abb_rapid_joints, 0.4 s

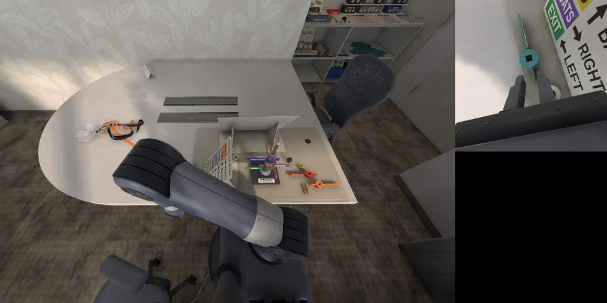R joints -75 61 105 -88 38 -23, 298 347 60, 64 0 -76, 1 -100 0, 22. Torso joints 545. Base. Head 0 56. Camera 11 155 818, 56 0 -83, 0 -100 0
MoveAbsJ [-74.7,60.6,104.9,-88.0,38.3,-22.7], vmax, fine, tool0;
g_MoveTo 21.7;
Set_torso [544.5];
Set_base [0.0,0.0,0.0];
Set_head [-0.1,56.1];

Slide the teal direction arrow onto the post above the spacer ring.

MoveAbsJ [-74.5,61.0,104.8,-88.4,38.2,-22.4], vmax, fine, tool0;
Set_base [0.0,0.2,0.0];
